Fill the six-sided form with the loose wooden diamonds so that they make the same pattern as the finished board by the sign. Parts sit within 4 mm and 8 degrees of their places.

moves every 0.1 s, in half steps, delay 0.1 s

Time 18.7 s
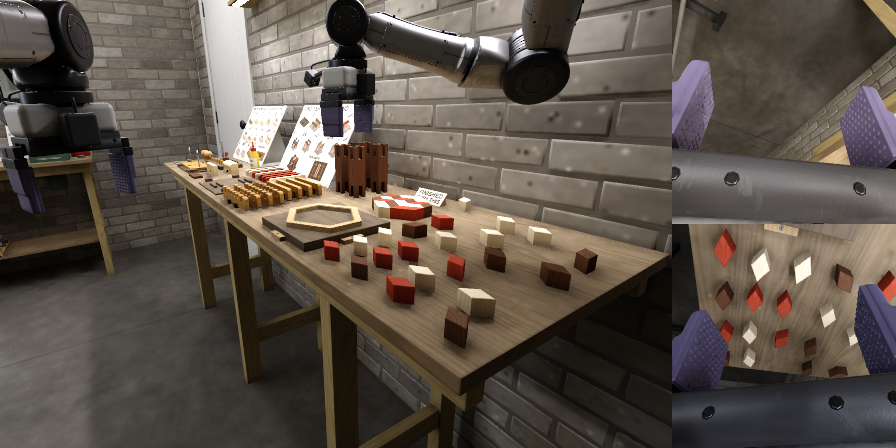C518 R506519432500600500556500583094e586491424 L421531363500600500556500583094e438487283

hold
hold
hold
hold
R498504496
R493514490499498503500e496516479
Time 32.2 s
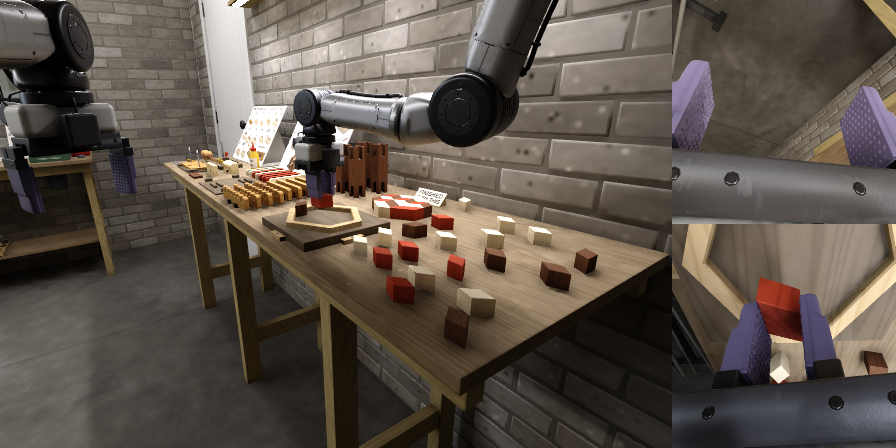C518 R491552453500600500569500572025e550506398 L422531363500600500556500583094e438487283

R488500582501462502500
R489500572501464502500
R494500550500472500500
R494500528500482500500
hold
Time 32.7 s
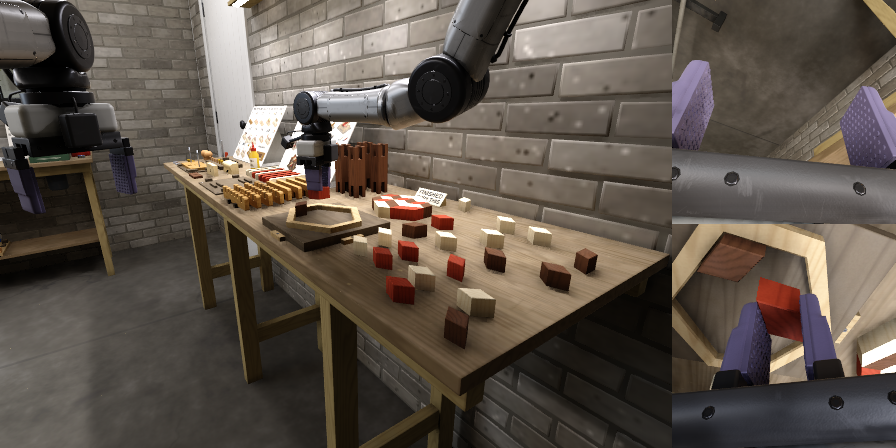C518 R488553469500600499547500588025e546498412 L422531363500600500556500583094e438487283

R499500503502496499500
hold
R500500500500500500500
hold
R500506500
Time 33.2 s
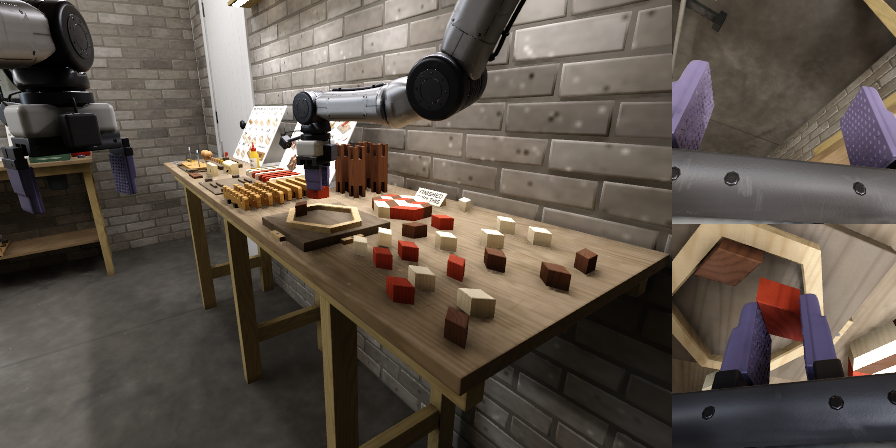C518 R488553469500600500546500589025e546498412 L422531363500600500556500583094e438487283

R500512500
R499518503
R497518504
R496518506
R496518504
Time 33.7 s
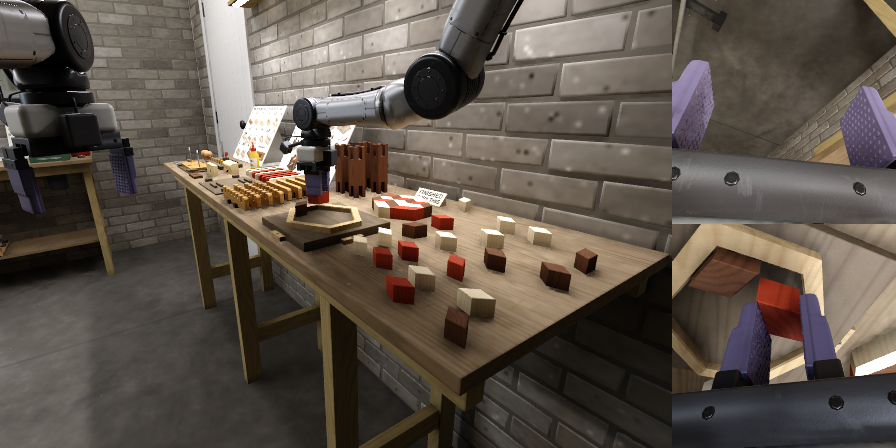C518 R488557470500600500546500589025e544497413 L422531363500600500556500583094e438487283

R497518504
R499514503
R499510503
R498506501500500500514
R500502500500500500511
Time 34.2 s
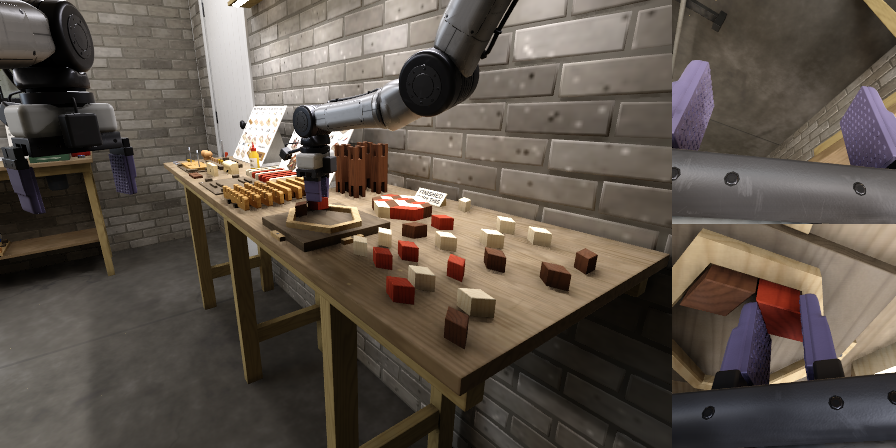C518 R487560471500600500546500589025e543496413 L422531363500600500556500583094e438487283

hold
hold
hold
hold
hold
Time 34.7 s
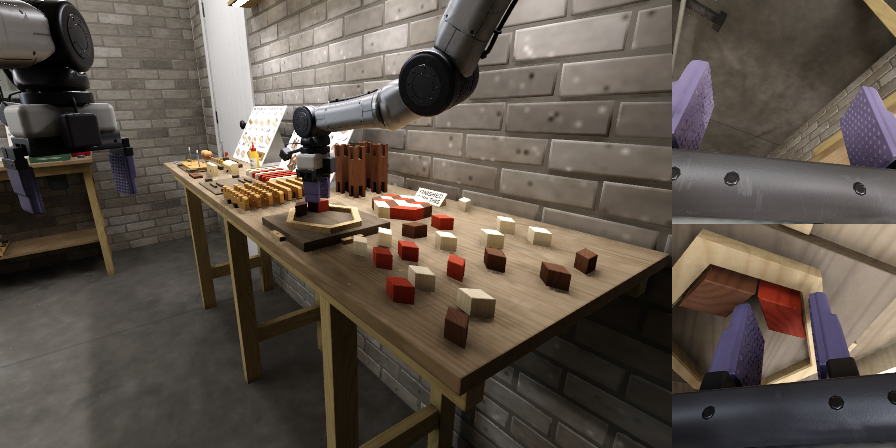C518 R487560471500600500546500589036e543496413 L422531363500600500556500583094e438487283

R500498500
R500494500
R504486494
R513480485500502500500
R532482462500506500500
R551490441500508500500
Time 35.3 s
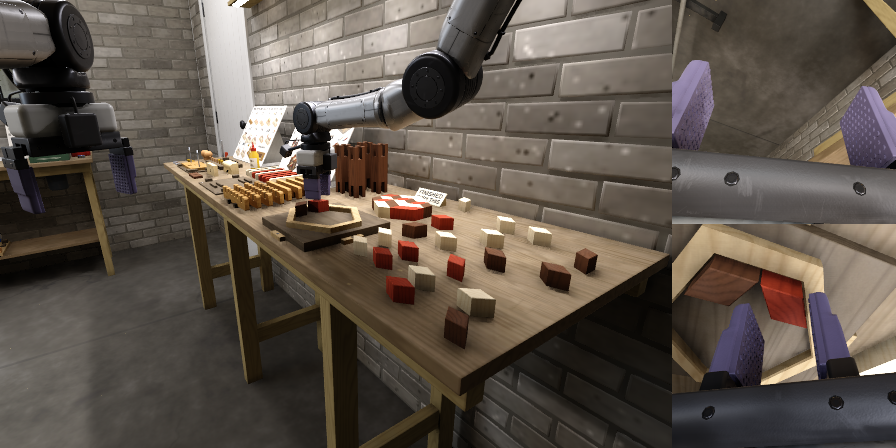C518 R489557469500600500547500589036e548500410 L422531363500600500556500583094e438487283

R564500423500508500500
R570504416500508500500
R571510411500508500500
R571514411498508501500
R572518412497508499500
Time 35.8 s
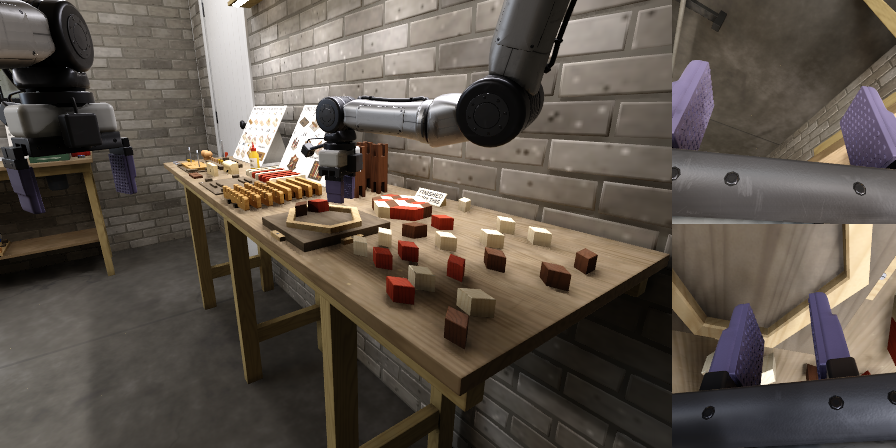C518 R505557448500600501553500585036e568509392 L422531363500600500556500583094e438487283

R571520415499508498500
R566520418500508500500
R558516428500508500500
R540510451500506500500
R522506473500504500500
